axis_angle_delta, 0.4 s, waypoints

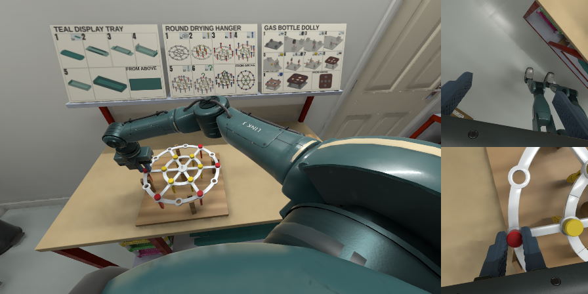R 594 -43 944, 18 -10 -98, -51 -86 0, 20. L 406 398 1162, 0 0 -100, 0 -100 0, 110. Base. Head -37 42. Camera 96 -51 1412, 59 -45 -67, -61 -79 0

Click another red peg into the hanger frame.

right position: 0.0 0.0 0.0; rotation: -1.00 -0.02 -0.09 0.1; gripper: 3.2
left position: 0.0 0.0 0.0
base: 0.0 0.0 0.0
head: 0.1 0.0
